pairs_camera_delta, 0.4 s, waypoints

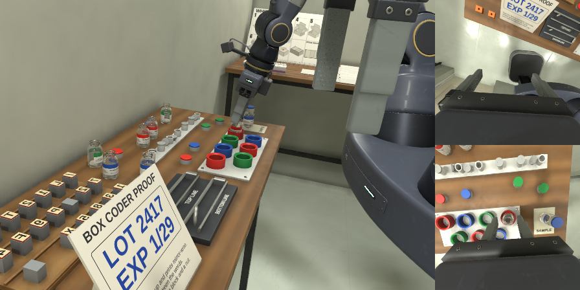R 51 -74 936, -33 84 43, 27 -35 89, 42. L 102 -43 308, -8 92 38, 4 -38 92, 110. Camera 353, 9 -92 -38

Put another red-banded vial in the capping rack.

R: position x=-40 y=-25 z=-28 rotation rx=-0.5 ry=+0.6 rz=-1.6 | L: position x=+0 y=+0 z=+0 rotation rx=+0.0 ry=+0.0 rz=+0.1
